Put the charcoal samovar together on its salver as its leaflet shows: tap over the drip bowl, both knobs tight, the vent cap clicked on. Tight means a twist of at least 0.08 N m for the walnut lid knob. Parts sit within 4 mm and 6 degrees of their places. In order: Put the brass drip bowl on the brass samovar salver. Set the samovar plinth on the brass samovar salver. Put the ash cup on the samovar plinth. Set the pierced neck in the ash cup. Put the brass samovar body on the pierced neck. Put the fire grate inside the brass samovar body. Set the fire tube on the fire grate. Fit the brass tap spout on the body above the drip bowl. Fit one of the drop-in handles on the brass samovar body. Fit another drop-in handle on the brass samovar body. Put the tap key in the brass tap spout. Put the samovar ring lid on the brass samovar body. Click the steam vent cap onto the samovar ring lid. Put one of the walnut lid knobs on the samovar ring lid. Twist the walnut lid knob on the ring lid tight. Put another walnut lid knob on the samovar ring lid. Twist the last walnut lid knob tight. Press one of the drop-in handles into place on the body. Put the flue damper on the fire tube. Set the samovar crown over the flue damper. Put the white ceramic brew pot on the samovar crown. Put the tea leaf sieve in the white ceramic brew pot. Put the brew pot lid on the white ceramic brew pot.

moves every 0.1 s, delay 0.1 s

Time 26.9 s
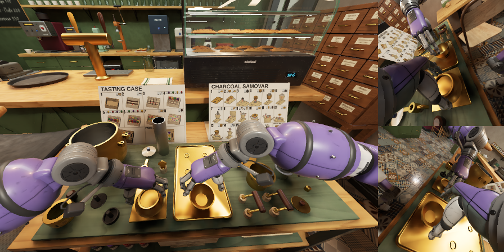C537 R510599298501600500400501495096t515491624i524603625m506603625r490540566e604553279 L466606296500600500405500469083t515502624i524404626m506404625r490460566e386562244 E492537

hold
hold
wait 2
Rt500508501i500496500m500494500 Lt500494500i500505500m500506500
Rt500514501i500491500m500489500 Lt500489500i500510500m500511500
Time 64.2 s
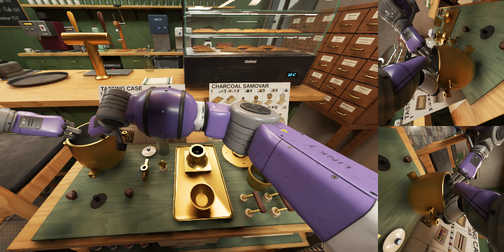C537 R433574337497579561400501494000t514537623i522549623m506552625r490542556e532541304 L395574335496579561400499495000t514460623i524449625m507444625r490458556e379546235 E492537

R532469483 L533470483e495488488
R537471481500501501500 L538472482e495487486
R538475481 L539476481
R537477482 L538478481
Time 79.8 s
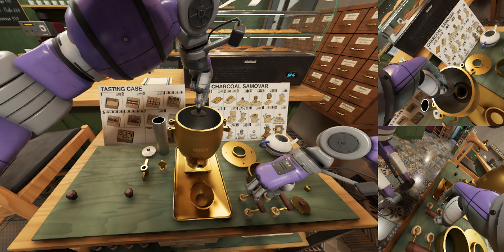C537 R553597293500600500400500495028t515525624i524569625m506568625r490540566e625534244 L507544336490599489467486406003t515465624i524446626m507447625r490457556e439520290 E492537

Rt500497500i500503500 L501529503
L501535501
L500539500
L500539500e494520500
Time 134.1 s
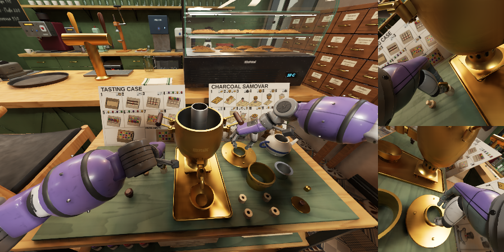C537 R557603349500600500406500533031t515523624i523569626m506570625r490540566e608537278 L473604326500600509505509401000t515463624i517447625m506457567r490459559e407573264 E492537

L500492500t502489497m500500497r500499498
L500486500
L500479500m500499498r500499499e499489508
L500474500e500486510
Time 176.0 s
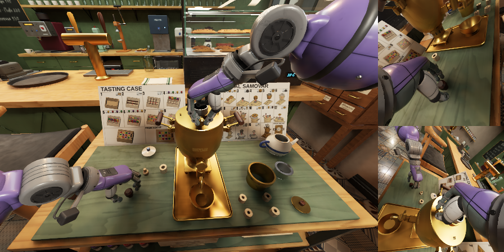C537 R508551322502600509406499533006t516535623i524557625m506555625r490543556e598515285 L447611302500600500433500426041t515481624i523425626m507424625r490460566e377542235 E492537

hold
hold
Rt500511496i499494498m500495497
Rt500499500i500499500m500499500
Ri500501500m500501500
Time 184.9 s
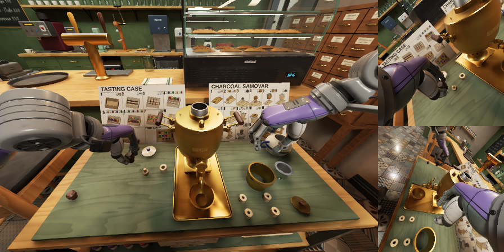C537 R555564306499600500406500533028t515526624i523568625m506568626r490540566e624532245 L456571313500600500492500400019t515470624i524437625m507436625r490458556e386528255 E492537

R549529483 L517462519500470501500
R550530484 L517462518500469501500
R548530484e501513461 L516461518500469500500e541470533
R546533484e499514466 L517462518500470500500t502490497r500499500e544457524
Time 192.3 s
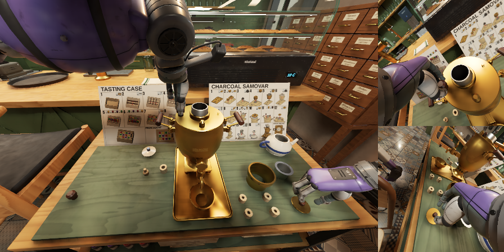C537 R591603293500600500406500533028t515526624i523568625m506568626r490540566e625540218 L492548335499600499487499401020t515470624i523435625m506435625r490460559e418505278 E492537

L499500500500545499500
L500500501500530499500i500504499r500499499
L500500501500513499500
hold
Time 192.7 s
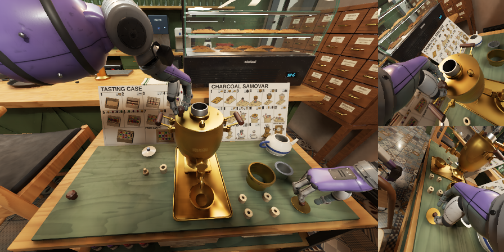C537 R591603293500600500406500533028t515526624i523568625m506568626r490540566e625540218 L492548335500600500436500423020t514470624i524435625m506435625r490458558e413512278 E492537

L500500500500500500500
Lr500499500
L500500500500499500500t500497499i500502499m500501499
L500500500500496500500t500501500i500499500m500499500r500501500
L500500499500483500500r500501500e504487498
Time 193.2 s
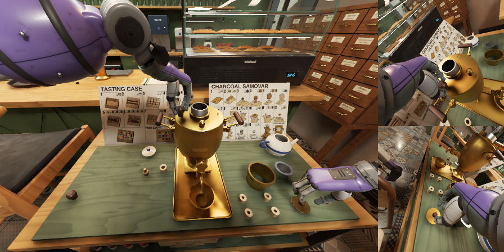C537 R591603293500600500406500533028t515526624i523568625m506568626r490540566e625540218 L492548335500600500437500422021t514471624i524435625m506435625r490458558e413512278 E492537

L501500499500464500500t500502500i500498500m500498500
L501500499500449501500t500502500i500498500m500498500
L502500500500442501500t500504500i500497500m500497500e538473507
L501500501500438500500i500497500m500497500
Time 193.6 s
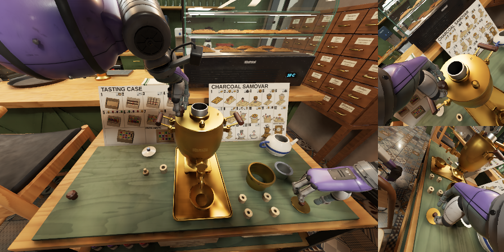C537 R591603293500600500406500533028t515526624i523568625m506568626r490540566e625540218 L492548335500600499497499400026t514473624i524432625m506432626r490458558e422503279 E492537

L501500501501437501500i500499500m500498500r500500502e556481510
L501500501501437501500r500501505
L501499500500437501500t501501500r500501506e561496509
L501500500500446501500m500501500r500501505
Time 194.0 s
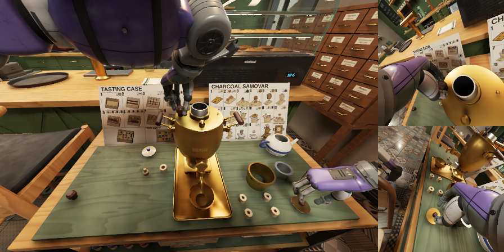C537 R591603293500600500406500533028t515526624i523568625m506568626r490540566e625540218 L493548335501600500577499436030t514475624i524431625m506430626r490459562e445498283 E492537

L501500499500471502500r500500503
L500501499500490501500r500500502
hold
L500500500r500500501
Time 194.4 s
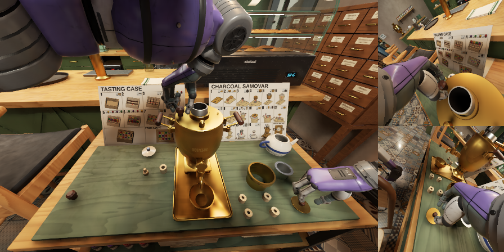C537 R591603293500600500406500533028t515526624i523568625m506568626r490540566e625540218 L493548335500600501591500458030t515476624i524431625m506431626r490460565e452499284 E492537

Lt500495500i500504500m500505500
Li500505500
Lt500495500i499505500m500506500
Lt500499500i499500500m500501500
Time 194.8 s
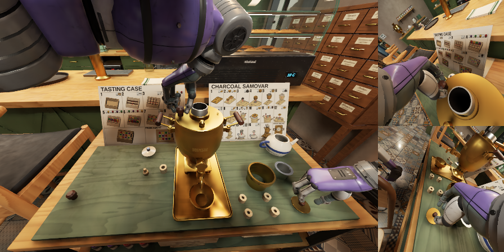C537 R591603293500600500406500533028t515526624i523568625m506568626r490540566e625540218 L493548335500600500591500458021t515472625i524435626m506435626r490460566e452499284 E492537

Lt500496499i499502500m500503499r500500499
Lt500494498i500502499m500503498r500500497
L500500500499505500500t500494498i500504499m500504498
L500500500499519500500i500504499r500500497
L500500500500534500500m500504499r500500497
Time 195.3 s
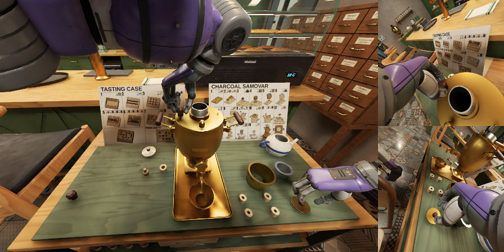C537 R591603293500600500406500533028t515526624i523568625m506568626r490540566e625540218 L493548335500600499586500448020t515470624i524435625m506435625r490460563e449499284 E492537

L499500499500548499500t500494499e455495492
L499500499500558499500m500504499r500500497
L499500499500562500500
L499500499500562500500i499504499r500499498e446517489
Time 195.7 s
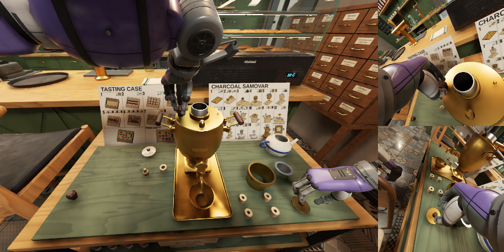C537 R591603293500600500406500533028t515526624i523568625m506568626r490540566e625540218 L492548335499600500526500403019t515470624i524435625m506436626r490459559e429500281 E492537

L499500499499561499500
L499500500499557499500
L499500501500549499500r500499499
L499500501500535499500e488518500
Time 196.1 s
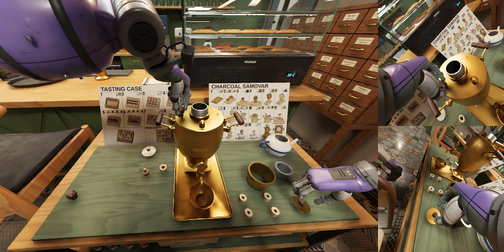C537 R591603293500600500406500533028t515526624i523568625m506568626r490540566e625540218 L492548335499600500448500414020t515470624i524435625m506436626r490458558e414510278 E492537

L500500500500518499500
hold
hold
hold
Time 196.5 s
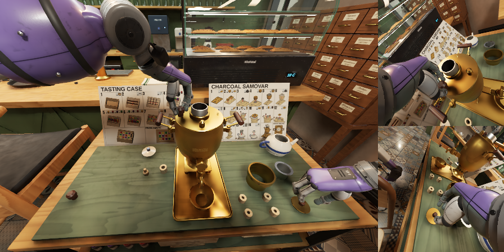C537 R591603293500600500406500533028t515526624i523568625m506568626r490540566e625540218 L492548335500600500436500424020t515470624i524436625m506436626r490458557e413512278 E492537

L500500500
L500500500500499500500t500496499i500502499m500502499
L500500500500497500500t500499500i500501500m500501500
L500500500500488500500t500501500i500499500m500499500
L500501500499469500500t500502500i500498500m500498500
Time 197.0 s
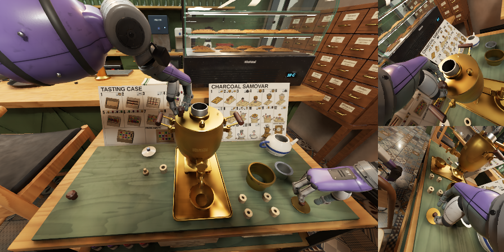C537 R591603293500600500406500533028t515526624i523568625m506568626r490540566e625540218 L492548335500600500441500419021t515471624i524435625m506435626r490458557e413511278 E492537

L501501499499453500500t500502500i500498500m500498500e521473501
L502500499500444501500t500503500i500497500m500497500
L501499500501439501500m500497500
L501499501501437501500e554479510
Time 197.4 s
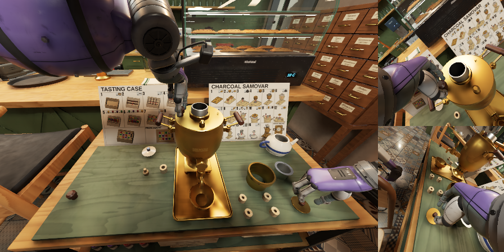C537 R591603293500600500406500533028t515526624i523568625m506568626r490540566e625540218 L492548335500600499512499401027t515474624i524432625m506432626r490458557e425501280 E492537

L501500502501437501500t500501500r500501503
L501499501500435501500t500501500r500501505e563494510
L502500500500440501500r500501506
L501500499500461501500r500501505
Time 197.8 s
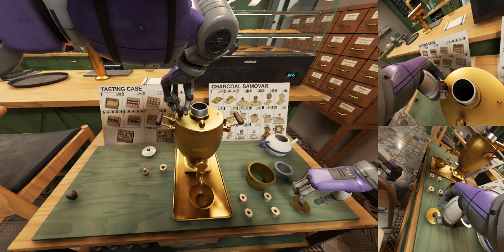C537 R591603293500600500406500533028t515526624i523568625m506568626r490540566e625540218 L493548335501600500584499446029t515475624i524431625m506431626r490459562e448498284 E492537

L500501499500485501500
L499500500r500501502
Lr500500501
L501500500r500500501
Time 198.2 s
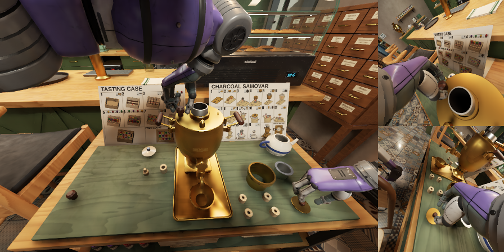C537 R591603293500600500406500533028t515526624i523568625m506568626r490540566e625540218 L493548335500600500591500458029t515475624i524431625m506431626r490460565e452499284 E492537

hold
hold
Lt500495500i500505500m500506500
hold
Lt500495500i500505500m500506500
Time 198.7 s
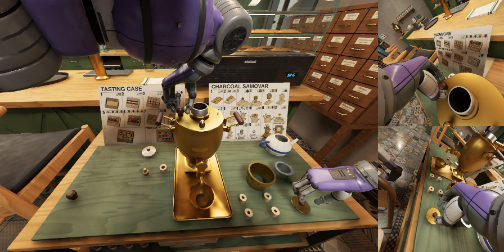C537 R591603293500600500406500533028t515526624i523568625m506568626r490540566e625540218 L493548335500600500591500458022t515472624i524434626m506434626r490460566e452499284 E492537

Lt500499500i499501500m500502499
Lt500496499i499502499m500503498r500500499
Lt501494498i499503499m500504498r500500497
L500500500500508500500t501493498i500504499m500505498
L500500499500521500500r500500497e482493496
L499500499500537500500t500494499r500500497
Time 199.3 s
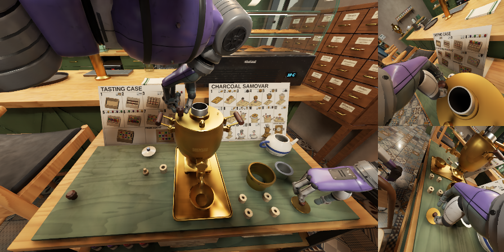C537 R591603293500600500406500533028t515526624i523568625m506568626r490540566e625540218 L493548335500600500587500451020t516470624i524436625m506435625r490460563e449498284 E492537

L499500499499551500500i499504499
L499500499499559500500r500500497e444505491
L499500499500562499500
L499500499500561499500e447518489
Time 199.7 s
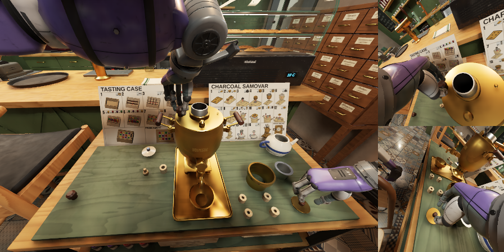C537 R591603293500600500406500533028t515526624i523568625m506568626r490540566e625540218 L493548335499600500532500405019t516470624i524436625m506436625r490460560e428500280 E492537

L499500500500560499500t499494498r500499498
L499500500500555499500
L498500501500547499500
L499500501500533499500r500499499e489517500
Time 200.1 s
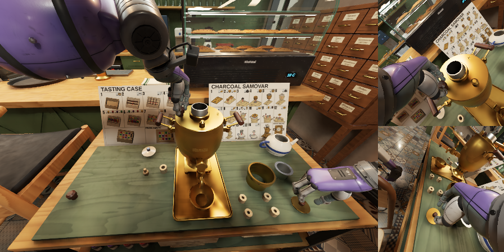C537 R591603293500600500406500533028t515526624i523568625m506568626r490540566e625540218 L492548334499600500454500411019t516470624i524436625m506436625r490459558e414510278 E492537

L499500501500516499500
Lt499495499i500503499m500503499
Lt498496499r500500501
L500500500r500500502
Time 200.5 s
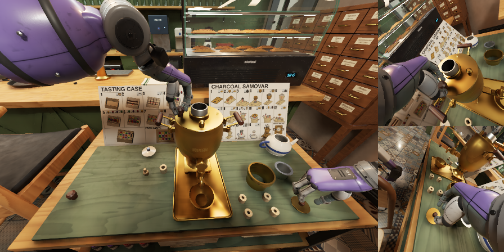C537 R591603293500600500406500533028t515526624i523568625m506568626r490540566e625540218 L492548335500600501436501424020t515471624i524436625m506436625r490458557e412512278 E492537

L500500500500499500500t499497500i500501500m500501500r500500501
L500500500500497501500t500499500i499500500m500501500r500500499
L500500500499486501500t501501500i500499500m500499500
L500501500499467500500i500498500m500498500
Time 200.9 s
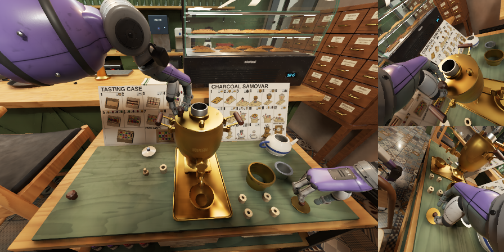C537 R591603293500600500406500533028t515526624i523568625m506568626r490540566e625540218 L492548335500600500438500421021t515471624i524436625m506435626r490458558e413510278 E492537

L501501499500452500500t500502500i500498500m500498500e521474501
L502500499501442500500t500503500i500497500m500497500
L502499500501439501500t500502500e547473508
L501499501500438501500
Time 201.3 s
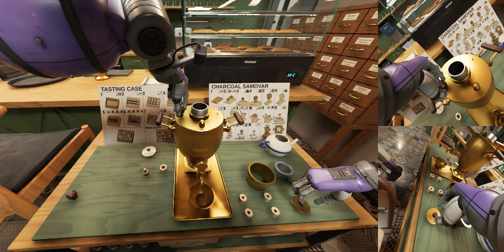C537 R591603293500600500406500533028t515526624i523568625m506568626r490540566e625540218 L492549335501600499503499400026t515474624i524432625m506432626r490458557e426500280 E492537

L501499501500437501500t500501500i500499500m500499500r500501504e560486510
L501500501500436501500r500501505
L501500500501443501500r500501506
L501501499500464501500r500501505
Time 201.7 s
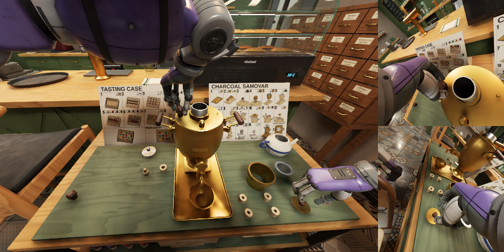C537 R591603293500600500406500533028t515526624i523568625m506568626r490540566e625540218 L492548335501600500580499440029t515475624i524431625m506431626r490459561e449498284 E492537

hold
L500500500r500500502
Lr500500501
hold
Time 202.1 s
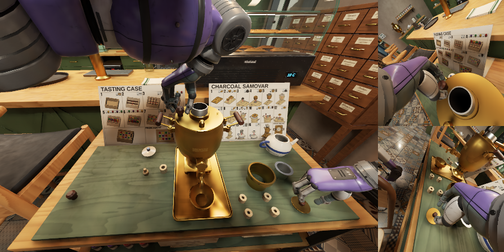C537 R591603293500600500406500533028t515526624i523568625m506568626r490540566e625540218 L493548335500600500591500458029t515475624i524431625m506431626r490460565e452499284 E492537

hold
Li500501500m500501500
Lt500495500i500505500m500506500
hold
Li500505500m500506500
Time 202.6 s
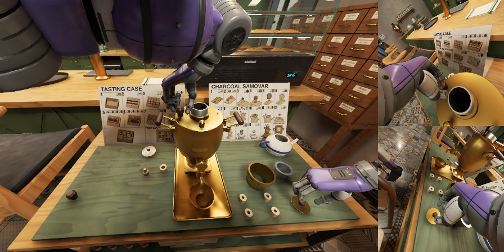C537 R591603293500600500406500533028t515526624i523568625m506568626r490540566e625540218 L493548335500600500591500458024t515473624i524434625m506434626r490460566e452499284 E492537

Lt499500500i499501500m500502499
Lt500496499i499502499m500503498r500500499
Lt500494498i499502499m500504498r500500497
L500500499500509500500t501493498i500503499
L500500499500522500500t500494499m500505499r500500497e481493496
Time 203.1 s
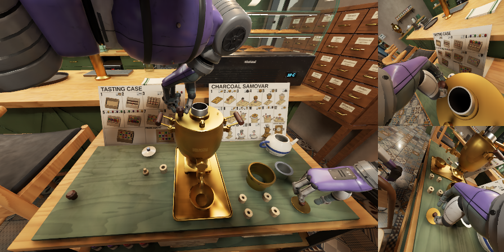C537 R591603293500600500406500533028t515526624i523568625m506568626r490540566e625540218 L493548335500600500590500457020t515470624i524436625m506435626r490460564e451499284 E492537

L499500499500538500500t500497500m500504499r500500497
L499500499500552500500r500499498
L499500499500560500500t499496499r500499498e443505490
L499500499500562499500t499494499
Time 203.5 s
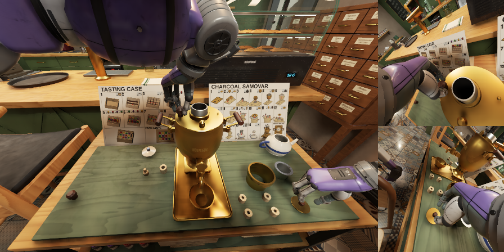C537 R591603293500600500406500533028t515526624i523568625m506568626r490540566e625540218 L493549335500600500551500414020t516471624i524436625m506436626r490459560e433498281 E492537

L499500499499562499500t499494498i499503499r500499498e447519489
L498500500499560499500t500493498i499504499m500504498
L499500501500554499500
L499500501500545499500r500499499e479522497
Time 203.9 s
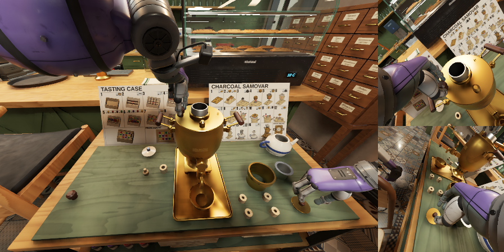C537 R591603293500600500406500533028t515526624i523568625m506568626r490540566e625540218 L492548334499600499468499405020t516470624i524435625m506436625r490458558e415507278 E492537

L499500501500531499500
L499499501500515499500
hold
L500500500
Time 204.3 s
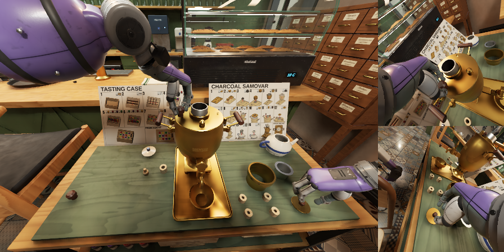C537 R591603293500600500406500533028t515526624i523568625m506568626r490540566e625540218 L492548335500600500435500424020t516470624i524436625m506436625r490457558e413511278 E492537

hold
L500500500500499500500t499497500i500502500m500502500
L500500500500497500500t501500500i500499500m500500501
L500500500500484500500t500501500m500499500
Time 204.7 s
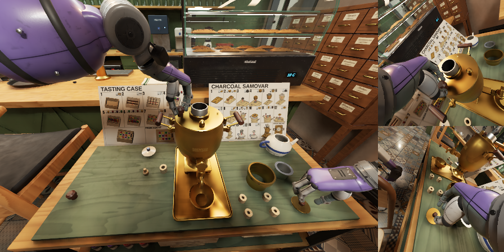C537 R591603293500600500406500533028t515526624i523568625m506568626r490540566e625540218 L492548335500600500437500422021t516471625i524435625m506436626r490457558e413511278 E492537

L501501500500465501500t500501500i500498500m500498500
L501500499500450501500t500502500i500498500m500498499
L502500499500442500500t500503500i500497500m500497500e537471506
L501500500500438500500i500498500m500497500
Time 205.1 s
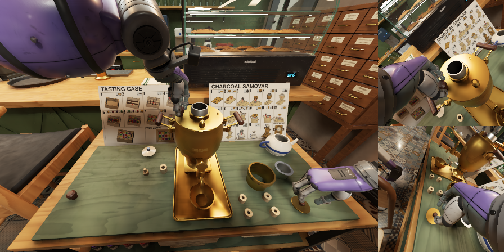C537 R591603293500600500406500533028t515526624i523568625m506568626r490540566e625540218 L492549335500600499494499400026t516473625i524433625m506433625r490457558e421502279 E492537

L501500501501436501500m500498500e557479510
L501500501500437501500r500502504
L501499501500437501500r500501505
L501499500500444501500i500499500r500501505
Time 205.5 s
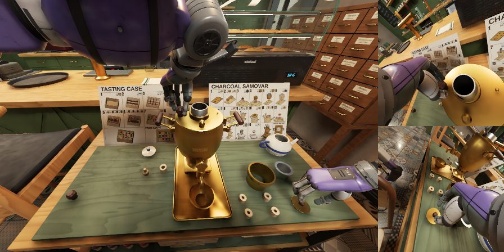C537 R591603293500600500406500533028t515526624i523568625m506568626r490540566e625540218 L492548335501600500574499433028t516475624i524432625m506431625r490459561e444497283 E492537

L501500500500466502500t499501500r500501504
Lr500501503
hold
L500500499500500500500r500500501
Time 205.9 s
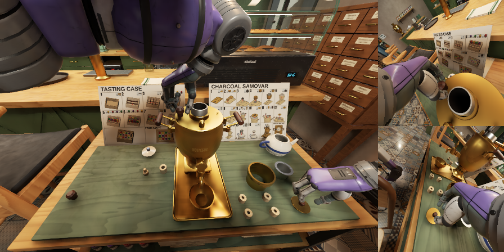C537 R591603293500600500406500533028t515526624i523568625m506568626r490540566e625540218 L492548335500600500591500458030t515476624i524431625m506431625r490460565e452499284 E492537

Lr500500501
hold
Lt500496500i500504500m500504500
Lt500495500i500505500m500505500
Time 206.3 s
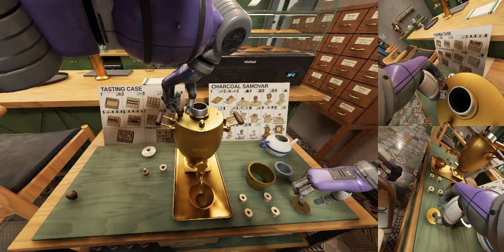C537 R591603293500600500406500533028t515526624i523568625m506568626r490540566e625540218 L493548335500600500591500458028t515475624i524431625m506432625r490460566e452499284 E492537

Lt500495500i500505500m500505500
Lm500501500
Lt500497499i499502499m500502499r500500499
Lt501496498r500500497
L501501500500504500500t501495499i499503500m500504499
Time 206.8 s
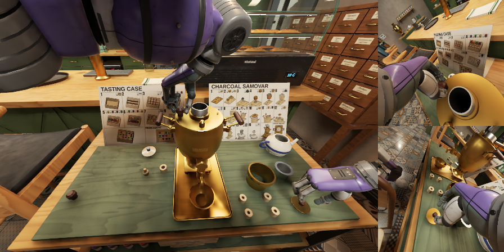C537 R591603293500600500406500533028t515526624i523568625m506568626r490540566e625540218 L493548335500600500591500458021t515471624i524435625m506435626r490460565e452499284 E492537

L500501500500517500500i500503500r500500497
L500500500500532500500r500500497
L499500500500547500500t499496499i500503499m500504499
L499500499499557500500t499494499r500499498e447502491
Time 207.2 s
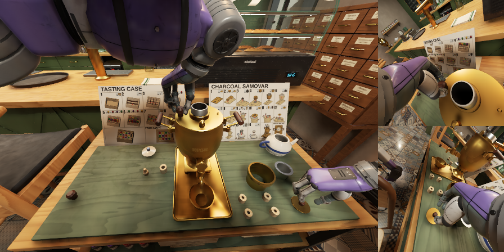C537 R591603293500600500406500533028t515526624i523568625m506568626r490540566e625540218 L493548335500600500566500425020t516471624i524436626m506435626r490460561e441498283 E492537

L499500499499562499500i499503499r500499498
L499500499499561499500t499493498m500504498e446516489
L498500500500561499500r500499498
L498500500500558499500
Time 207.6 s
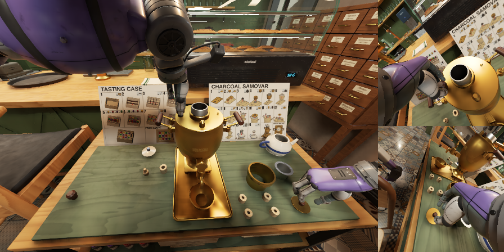C537 R591603293500600500406500533028t515526624i523568625m506568626r490540566e625540218 L492549335499600499484499401019t516470624i524436625m506436625r490458559e420504279 E492537

L498500501500549499500e475525496
L499500501500536499500
L499500501500520499500
Lt498495499i500503499r500500499
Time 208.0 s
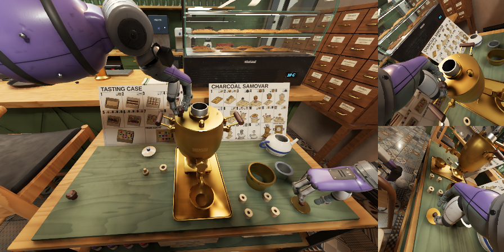C537 R591603293500600500406500533028t515526624i523568625m506568626r490540566e625540218 L492548335500600500436500423019t515470624i523436625m506436625r490458558e413512278 E492537

Lt498496499i500502499m500503499r499500500
Lr500500501
L500500500500499500500t499497500i500501500m500502500r500500501
L500500500500497500500t500499500m500501500
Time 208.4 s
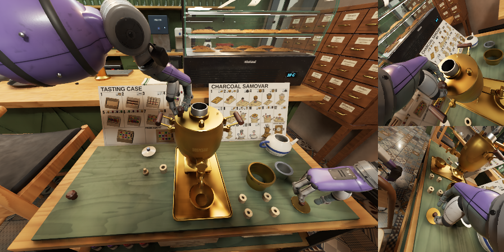C537 R591603293500600500406500533028t515526624i523568625m506568626r490540566e625540218 L492548335500600500436500423020t515471624i524436625m506435625r490458558e413512278 E492537

L500500500500490500500t500501500i500499500m500499500r500500499
L500501500499471500500i500498500m500499500
L501501499499454500500t500502500i500497500m500498500e520473501
L502500499500444501500t500503500i500497500m500497500
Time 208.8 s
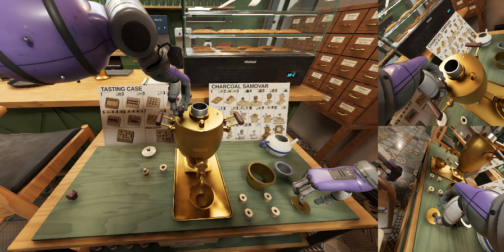C537 R591603293500600500406500533028t515526624i523568625m506568626r490540566e625540218 L492549335500600499468499405023t515472624i524434625m506434626r490458558e416507278 E492537

L502499500501439501500
L501499501501436501500e554478510
L501499501501437501500i500499500r500501503
L501500501500437501500r500501505e561494510
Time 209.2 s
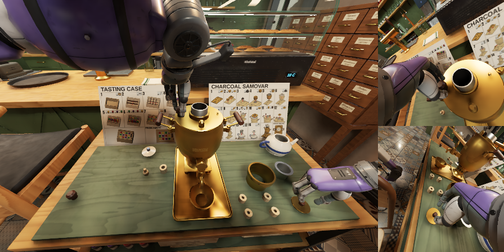C537 R591603293500600500406500533028t515526624i523568625m506568626r490540566e625540218 L492548335501600500551499414028t515475624i524431625m506431626r490458558e436498282 E492537

L502500500500439501500t500501500r500502506
L501500500500459501500r500501505
hold
Lr500500502
